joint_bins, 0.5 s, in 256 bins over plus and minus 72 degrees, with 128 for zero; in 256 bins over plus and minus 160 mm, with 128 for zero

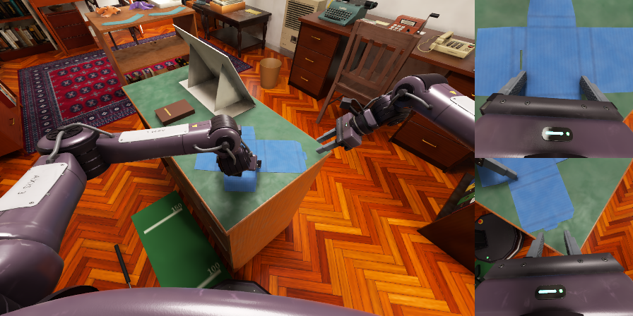R joints 84 50 -86 70 -68 26 -145, 607 -246 64, 12 56 -82, 98 -21 0, 40. L joints 74 25 -87 102 -73 -49 -26, 545 27 17, 59 -3 -81, -5 -100 0, 110. Torso joints 641. Base. Camera 137 -2 548, 62 6 -78, 9 -100 -1

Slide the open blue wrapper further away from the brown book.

128 128 128 128 128 128 128 93 143 103 110 115 108 138 182 255 128 128 128 128
